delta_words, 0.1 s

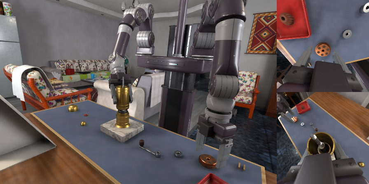R -57 185 579, 24 71 -66, -94 0 -34, 59. L 242 297 393, 0 100 0, -37 0 93, 72. Base. Camera 344, 1 25 97, 100 -5 0

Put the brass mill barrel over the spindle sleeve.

R right 1 down 9 close 9 L down 11 tipaway 0 B500500500
